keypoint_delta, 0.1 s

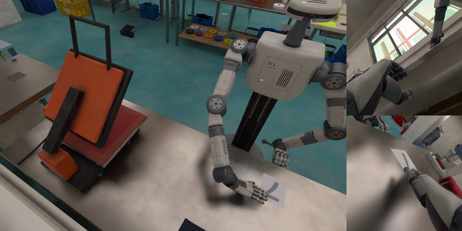R 364 973 365, 13 98 -17, 99 -14 -6, 29, tips 55 104 75, 26 143 97, 4 153 102, -17 145 97, -40 123 85. L 615 1017 558, -48 24 -84, 12 97 21, 40, tips 15 -19 124, 21 -74 125, 4 -74 126, -12 -75 121, -28 -77 109. Base. Camera 1712, 1 73 68, 100 -2 0

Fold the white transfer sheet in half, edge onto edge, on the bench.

R500512499495501500504499500i500500500m500500500r499499500 L500504499500504501499496499t500500500i500500501m500500500r500500500l500500500 B500500500
